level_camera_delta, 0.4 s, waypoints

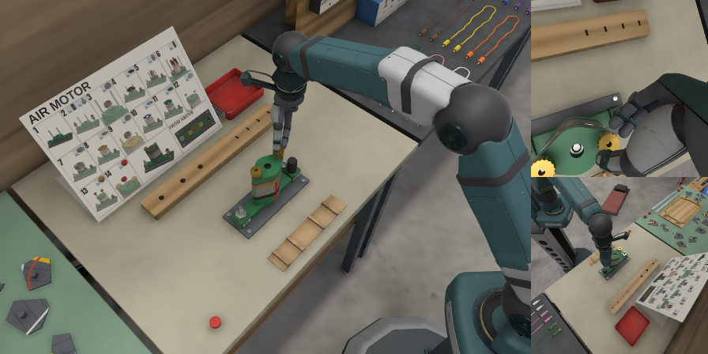R 29 788 647, -12 80 -59, 16 60 78, 28, tips 15 26 124, 21 68 125, 4 69 126. Base. Camera 964, 0 82 58, 100 0 0

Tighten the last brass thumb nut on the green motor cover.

R494500496500394500501t500499500i500500501m500500500
